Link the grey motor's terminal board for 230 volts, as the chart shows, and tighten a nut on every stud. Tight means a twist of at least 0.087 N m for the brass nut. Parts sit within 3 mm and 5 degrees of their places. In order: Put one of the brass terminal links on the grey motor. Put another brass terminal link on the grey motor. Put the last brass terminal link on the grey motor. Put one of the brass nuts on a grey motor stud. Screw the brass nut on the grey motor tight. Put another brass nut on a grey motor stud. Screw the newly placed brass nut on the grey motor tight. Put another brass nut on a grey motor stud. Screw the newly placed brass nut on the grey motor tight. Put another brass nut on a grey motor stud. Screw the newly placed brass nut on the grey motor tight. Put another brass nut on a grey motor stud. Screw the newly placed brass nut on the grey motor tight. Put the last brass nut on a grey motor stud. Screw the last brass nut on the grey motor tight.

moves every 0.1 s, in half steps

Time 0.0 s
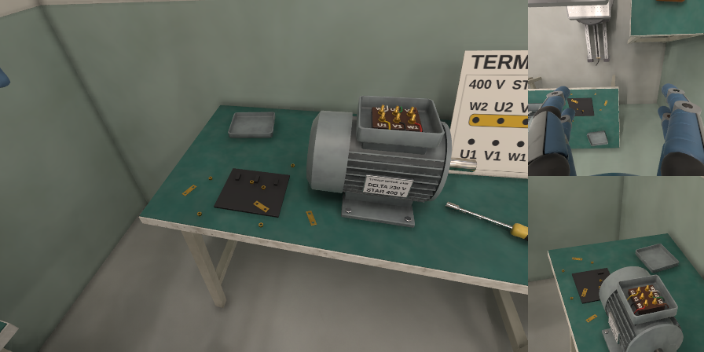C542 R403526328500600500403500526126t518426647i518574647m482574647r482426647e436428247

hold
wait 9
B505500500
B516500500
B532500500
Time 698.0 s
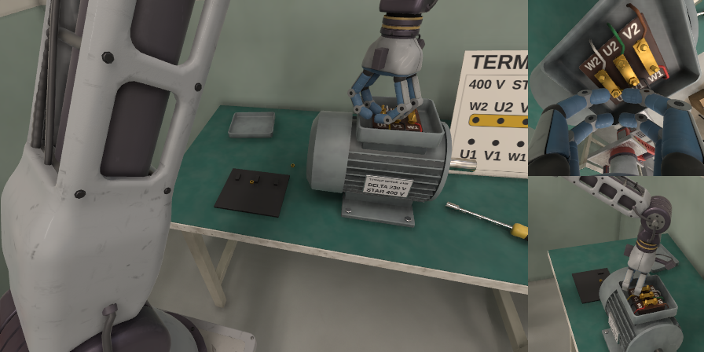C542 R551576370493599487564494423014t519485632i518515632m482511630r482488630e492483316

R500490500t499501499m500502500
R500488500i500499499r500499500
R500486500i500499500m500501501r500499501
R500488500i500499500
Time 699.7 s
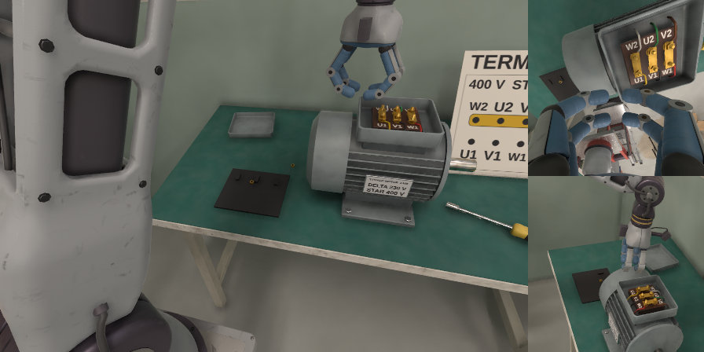C542 R540564373499599488587495452015t518484631i518516631m482516631r482485631e482477312

R445502514502464501500
R448502513502466501500
R449502511502466501500
R448504513502464501500
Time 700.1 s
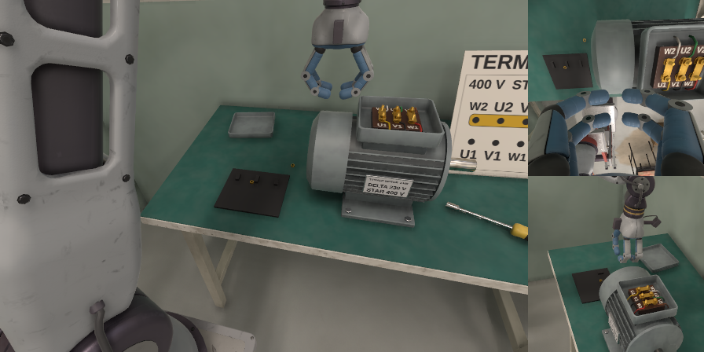C542 R529564376501599489597496476015t518484631i518516631m482516631r482485631e475474310

R448502513502464501500
R449500514502466501500
R449502514502466501500
R448506513502464501500
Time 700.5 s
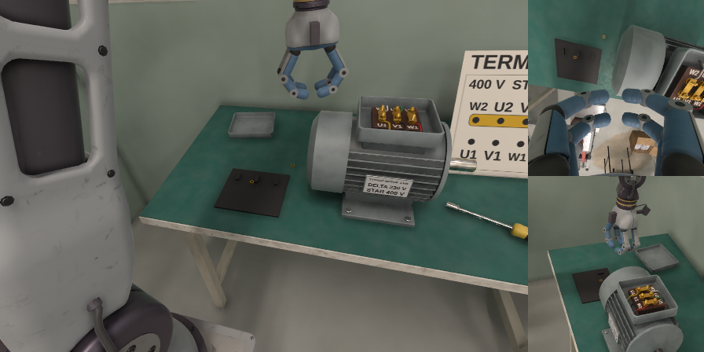C542 R518565379504599490600496502015t518484631i518516631m482516631r482485631e470472308

R449510514504464502500
R449516514504466502500
R453524516502466501500
R457530513501464503500
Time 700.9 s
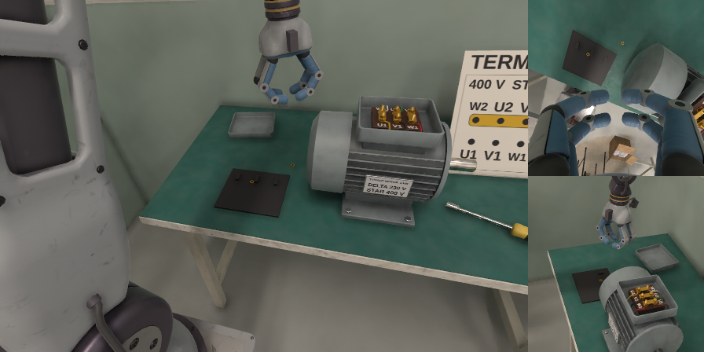C542 R507568382506600493596496529015t518484631i518516631m482516631r482485631e466471307

R462536511501464503500
R466540509504466502500
R469542506504466502500
R474542506501464503500
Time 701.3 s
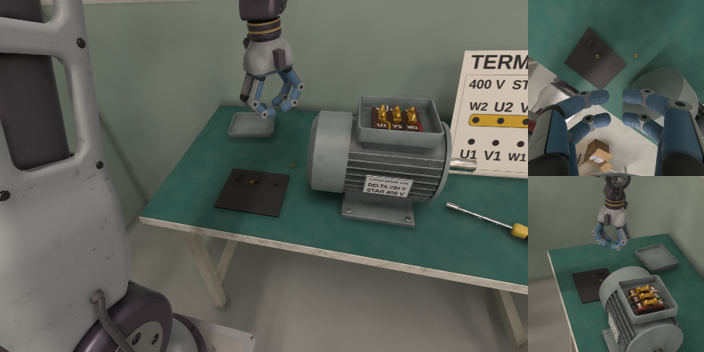C542 R499577384506600496585497553015t518484631i518516631m482516631r482485631e464472309

R477546508501464503500
R477548508501466503500
R478546507502466501500
R478546504502464501500
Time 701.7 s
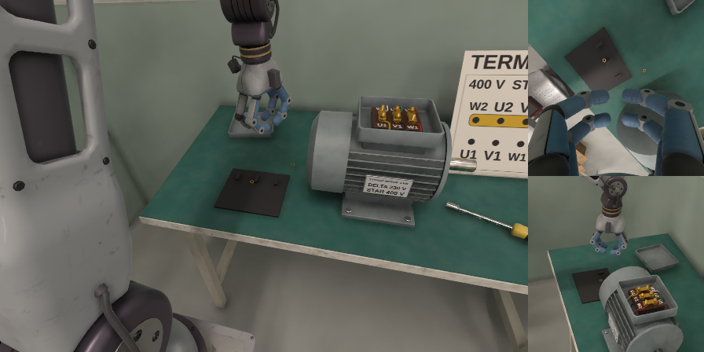C542 R494587386505600498568498573015t518484631i518516631m482516631r482485631e464473313

R479546505501464503500
R479548505501466503500
R481550506501466503500
R483552507501464503500
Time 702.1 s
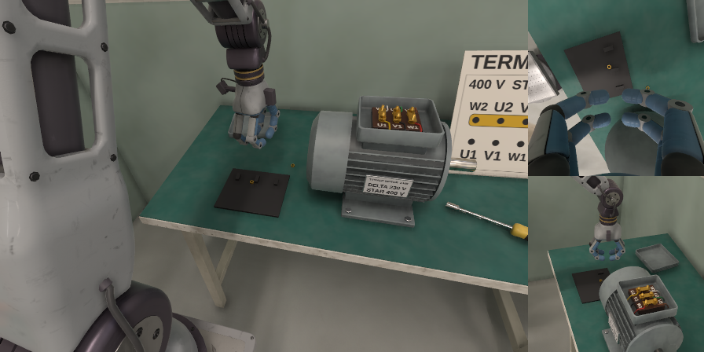C542 R490597387504600500547499588015t518484631i518516631m482516631r482485631e464475318

R486552506501464503500
R489552503501466503500
R490552502499466502500
R492554502499464502500
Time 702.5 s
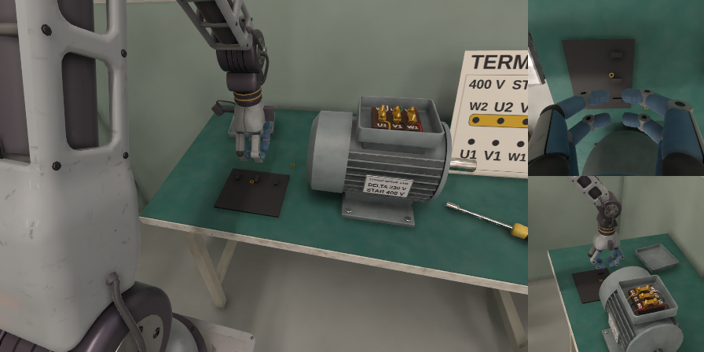C542 R487609388502600500522499598015t518484631i518516631m482516631r482485631e466479324

R493554501501464503500
R496554500501466503500
R498548499499470502500
R500542500500472500500
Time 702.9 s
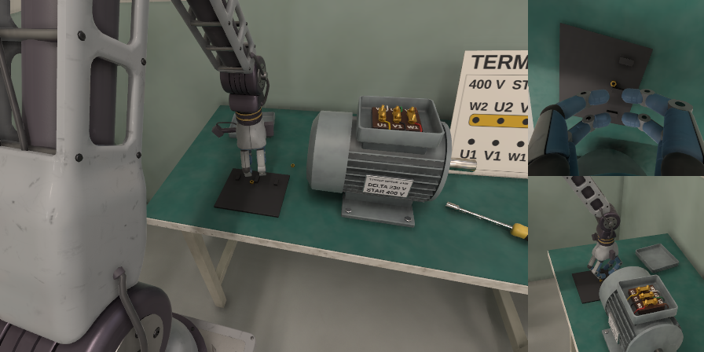C542 R486620388500600500497500600015t518484631i518516631m482516631r482485631e468484332

R500534500500476500500
R500528500499482502500
R499520502502488501500
R499516502500490500500
